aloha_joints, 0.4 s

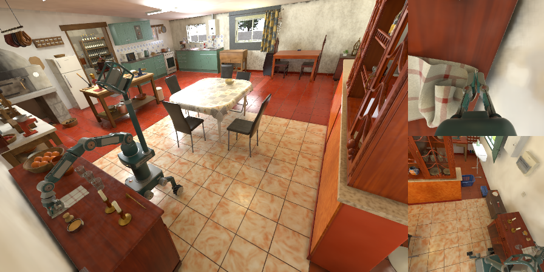R joints -14 56 53 4 48 -100, 745 190 35, 35 14 -93, 86 35 38, 2. Base. Camera 614 1484 1000, -64 -53 -56, -58 81 -10
[-0.241, 0.985, 0.934, 0.067, 0.839, -1.753, 0.02, 0.000, 0.000, 0.000]

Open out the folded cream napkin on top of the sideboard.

[-0.235, 1.063, 0.819, 0.062, 0.879, -1.731, 0.00, 0.000, 0.000, 0.000]
